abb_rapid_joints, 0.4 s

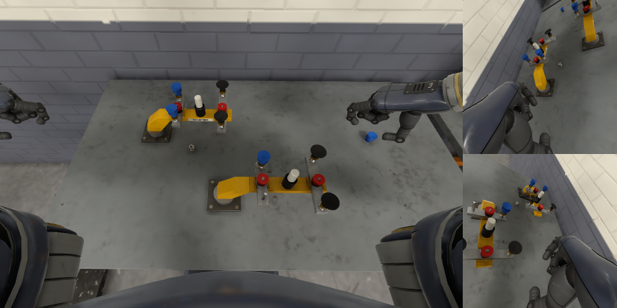R joints 90 77 -63 111 108 -89 -32, 361 -300 238, 0 0 -100, 58 82 0, 33, tips 16 14 109, 15 80 110, 6 43 74, -10 40 66, -22 39 60. L joints 99 100 -86 84 134 -82 -71, 363 455 236, 0 0 -100, -57 82 0, 33, tips 15 -14 109, 15 -80 110, 6 -43 74, -10 -40 66, -22 -39 59. Torso joints 610. Base. Head 0 60. Camera 98 3 594, 50 0 -87, 0 -100 0
T_ROB_R: MoveAbsJ [89.7,77.3,-62.7,111.2,108.4,-88.7,-31.6], vmax, fine, tool0;
T_ROB_R: g_MoveTo 33.2;
T_ROB_R: Set_thumb [15.6,13.7,108.8];
T_ROB_R: Set_index [15.3,80.3,109.6];
T_ROB_R: Set_middle [6.5,43.4,74.1];
T_ROB_R: Set_ring [-10.1,40.2,66.2];
T_ROB_R: Set_little [-21.7,39.5,59.6];
T_ROB_L: MoveAbsJ [98.9,100.3,-86.2,83.7,134.4,-81.8,-70.8], vmax, fine, tool0;
T_ROB_L: g_MoveTo 33.2;
T_ROB_L: Set_thumb [15.1,-13.6,109.4];
T_ROB_L: Set_index [15.3,-80.3,109.8];
T_ROB_L: Set_middle [6.2,-43.5,74.0];
T_ROB_L: Set_ring [-9.8,-40.0,65.8];
T_ROB_L: Set_little [-21.5,-38.6,59.3];
Set_torso [609.8];
Set_base [0.0,0.0,0.0];
Set_head [0.0,60.1];

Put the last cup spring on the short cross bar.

T_ROB_R: MoveAbsJ [90.0,77.1,-62.7,111.0,108.4,-88.8,-32.1], vmax, fine, tool0;
T_ROB_R: g_MoveTo 33.4;
T_ROB_R: Set_thumb [15.0,13.3,109.5];
T_ROB_R: Set_index [15.3,80.4,109.7];
T_ROB_R: Set_middle [6.5,43.5,74.2];
T_ROB_R: Set_ring [-10.1,40.2,66.3];
T_ROB_R: Set_little [-21.8,39.6,59.0];
T_ROB_L: MoveAbsJ [99.1,100.5,-86.1,84.2,134.4,-81.6,-70.5], vmax, fine, tool0;
T_ROB_L: g_MoveTo 33.4;
T_ROB_L: Set_thumb [15.1,-13.3,109.7];
T_ROB_L: Set_index [14.8,-80.4,109.8];
T_ROB_L: Set_middle [6.3,-43.5,74.5];
T_ROB_L: Set_little [-21.3,-38.6,59.4];
Set_base [0.6,78.8,0.0];
